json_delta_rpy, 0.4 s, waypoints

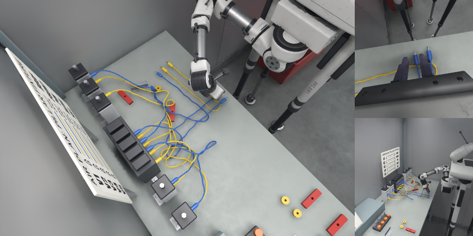R 445 -110 943, -50 -1 -86, -3 100 0, 26. Base. Camera 885 193 1846, -23 -32 -92, -76 64 -3

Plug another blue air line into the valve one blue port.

{"arm": {"position": {"x": 1.8, "y": 1.4, "z": -39.3}, "rotation": {"roll": -0.1, "pitch": -0.3, "yaw": -1.0}}}
